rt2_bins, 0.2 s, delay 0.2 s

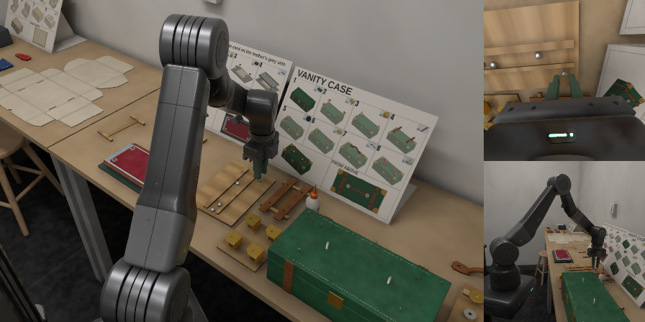R 490 343 43, 0 0 -100, 90 44 0, 19. Base. Camera 9 -428 834, 37 68 -64, 88 -48 0

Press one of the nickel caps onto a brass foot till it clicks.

0 129 128 119 128 128 128 211 128 128 128
